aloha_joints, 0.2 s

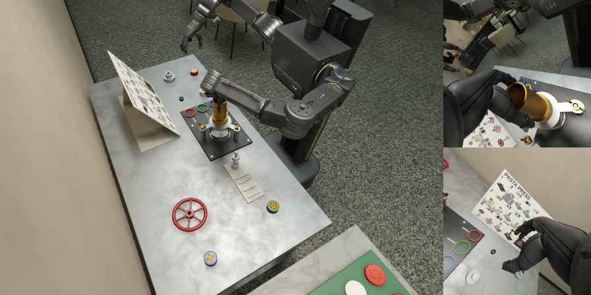R joints 147 77 -119 126 88 -79 49, 437 -299 292, 0 0 -100, 100 -1 0, 58, tips 12 4 105, 20 75 106, 5 75 106, -8 34 55, -18 33 50. L joints 99 23 -90 86 130 -77 -62, 456 -17 207, -1 1 -100, 54 84 1, 73, tips 13 4 105, 20 -82 106, 6 -81 105, -8 -34 53, -18 -33 49. Torso joints 592. Base. Camera 816 653 916, -29 -53 -80, -88 48 0
[1.729, 0.401, -1.564, 1.495, 2.273, -1.336, -1.079, 0.90, 0.013, 0.004, 0.105, 0.020, -0.082, 0.106, 0.006, -0.081, 0.105, -0.008, -0.034, 0.053, -0.018, -0.033, 0.049, 2.565, 1.337, -2.080, 2.191, 1.533, -1.386, 0.847, 0.72, 0.012, 0.004, 0.105, 0.020, 0.075, 0.106, 0.005, 0.075, 0.106, -0.008, 0.034, 0.055, -0.018, 0.033, 0.050, 0.592, 0.000, 0.000, 0.000]

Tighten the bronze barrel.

[1.795, 0.465, -1.643, 1.604, 2.266, -1.172, -0.891, 0.89, 0.013, 0.003, 0.105, 0.020, -0.082, 0.106, 0.006, -0.081, 0.105, -0.008, -0.034, 0.054, -0.018, -0.033, 0.050, 2.566, 1.336, -2.079, 2.191, 1.534, -1.388, 0.847, 0.73, 0.012, 0.004, 0.105, 0.020, 0.074, 0.106, 0.005, 0.075, 0.106, -0.008, 0.034, 0.055, -0.018, 0.033, 0.050, 0.591, 0.000, 0.000, 0.000]
